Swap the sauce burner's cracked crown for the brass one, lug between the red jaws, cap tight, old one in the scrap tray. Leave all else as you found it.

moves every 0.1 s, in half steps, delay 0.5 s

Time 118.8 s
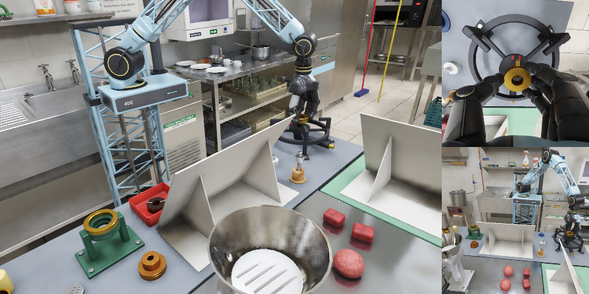C529 R575614521503600502573496568051t500466675i530525676m500541679r470526676e485476551

hold
R498498499
R494500498502506501500
R492502497502508501500
R495506496
R498508499
R500510500
R500510500
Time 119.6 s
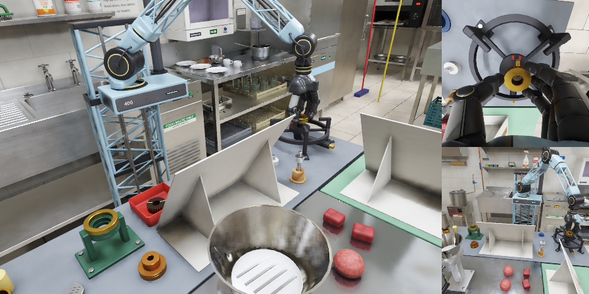C529 R575614521503600502573496568051t500466675i530525676m500541679r470526676e485476551

R500508500
R498508499
R498508499498494499500
R498506499498496499500
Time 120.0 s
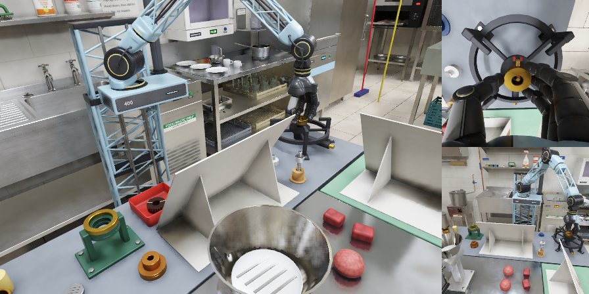C529 R574616521503600503576496565051t500466675i530525676m500541679r470526676e485477551

R500502500500506500500
R500502500500512500500
R500504500500504500500
R498504499500496500500
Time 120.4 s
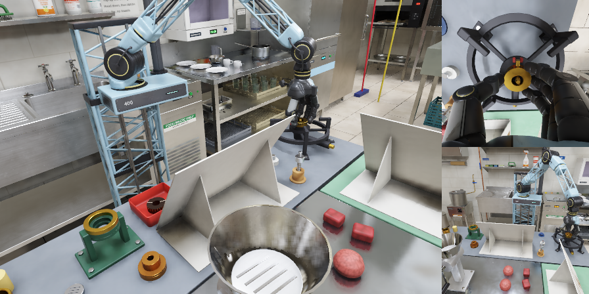C529 R574618521503600503575496566051t500466675i530525676m500541679r470526676e486478551

R498504499e503504503
R500506500
hold
hold
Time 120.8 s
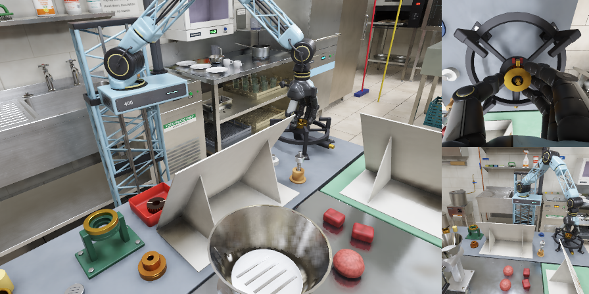C529 R574620521503600502577496563051t500466675i530525676m500541679r470526676e487479551

Rt500514497i500497499m500483497r500496499
Rt500502500i500499500m500497500r500499500
Rt500499500i500501500m500501500r500501500
hold
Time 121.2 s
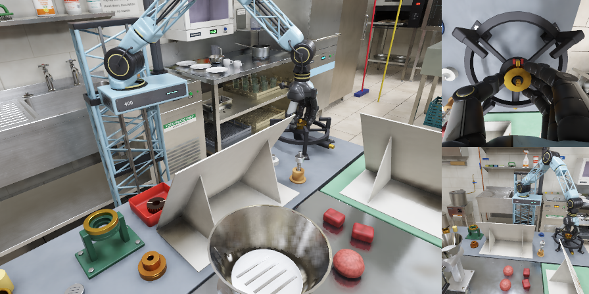C529 R574621521503600502576496565051t500466675i530525676m500541679r470526676e487479551

Rt500500499i500501500r500501500
R498496499t500499500i500501500m500501500r500501500
R498476499t500497500i500504500m500504500r500504500
R496454499501498498500i500505500m500502500r500505500
R482436496497494490500t500495500i500510501m500504500r500510501
R464434494492490482500t500498500i500507501m500500499r500506501
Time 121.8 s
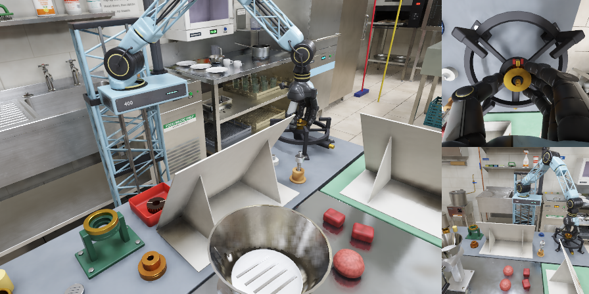C529 R574621521503600502576496565056t500464676i530526676m500543679r470528676e487479551

R442450490489486473500t500495500i500509501m500503499r500507501
R429474485487482466500t500495501i500507501r500506501
R424490481486480463500t500497501i500503501m500501500r500503501
R431494486487482472500t500499500i500502500m500499500e425452479
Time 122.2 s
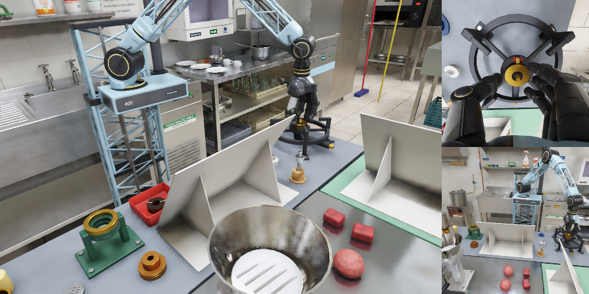C529 R574614521504600502575495566060t500462675i530531676m500545679r470532677e485477551

R442496490491486484500m500497500e448468486
R450498491494486492500m500497500e459478479
R452500487496486492500m500497500e460482469
R450500484496486492500t500501500m500499500e457486461
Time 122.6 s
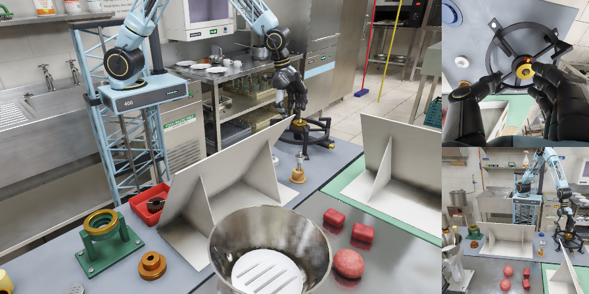C529 R562606518526596496565486575068t500457676i530541678m500548678r470541678e467461551

R433506480500482506500i500498500m500497500e461488467
R405514475506474525500i500499500m500499500r500499499e474492478
R394526470510468544500t500508499i500496500m500496500r500495499e502504488
R396536469511470557500t500502500i500499500m500498500r500498500
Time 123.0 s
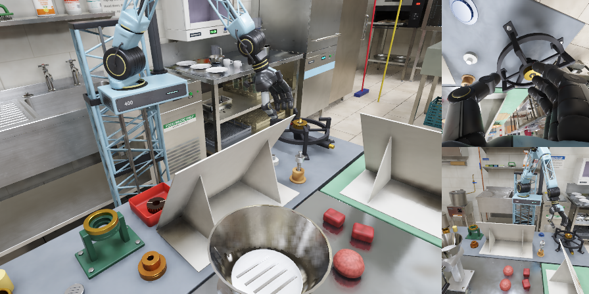C529 R550605515539592493554483583065t500457676i530541678m500546678r470541678e454453546

R425560477508478550500i500499500m500495500
R460584486504490529500
R483584494502496513500
R496564499t500499500m500499500
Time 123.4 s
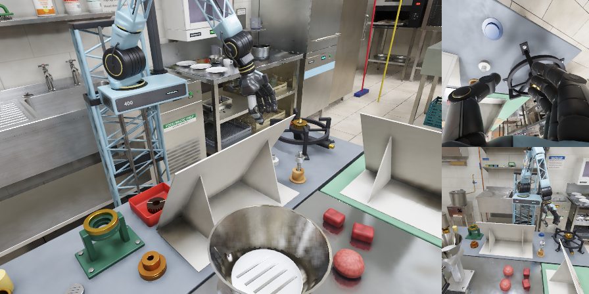C529 R533607511531595500541487590063t500458676i530541678m500544678r470540678e446450539

R499534502
R498512499
hold
hold
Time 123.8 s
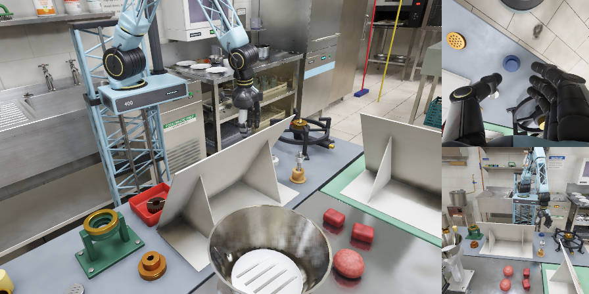C529 R519621507503600508531492595056t500460676i530539678m500539678r470539678e456456535

R503514499m500499500r500499500
R503530497500502500500t500502500i500497500m500497500r500497500
R502540494t500506499r500497499
R501540496t500501500i500499500m500499500r500499500
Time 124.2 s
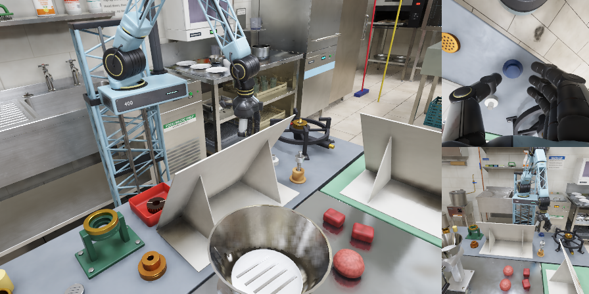C529 R518628507502600508531492595056t500460676i530539678m500539678r470539678e462461532

R501536498t500502500i500498500m500498500r500499500e523520489
R500528500t500505500i500497500m500496500r500497500e517516493
R499514497t500501500i500499500m500499500r500499500e506508494
R498504495t500503500i500497500m500496500r500496500e500502494
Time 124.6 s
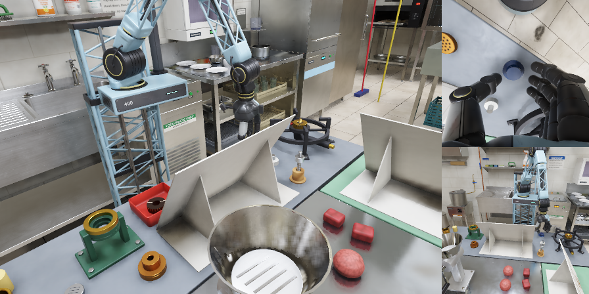C529 R519632507502600508532492595054t500460676i530538678m500537678r470537678e464463531

R496500492501500498500t500499500i500494500m500494500r500494500e498500493
R497500490i500491500m500491500r500490500
R496500492i500489500m500499500r500489500
Ri500489500r500490500
